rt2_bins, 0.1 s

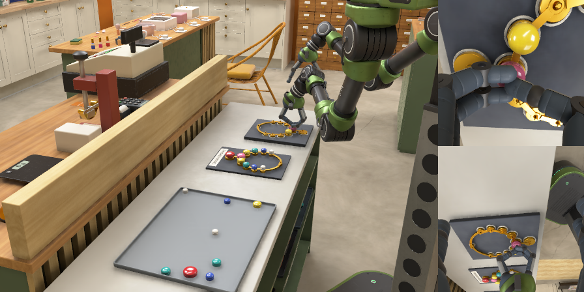R 700 -231 992, -14 22 -97, -84 -54 0, 126, tips 0 -75 146, 12 74 147, -12 74 147. L 568 -23 861, -2 -1 -100, 87 50 -2, 0, tips 0 3 127, 12 -4 129, -12 -4 129. Base. Camera -712 1380 1608, 72 -57 -41, -62 -79 0

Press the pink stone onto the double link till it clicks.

0 128 128 128 128 128 128 0 128 128 128 128 128 128 128 128 128 128 128 128 128 128 128 255 128 128 128 128 128 128 128 128 128 128 128 128
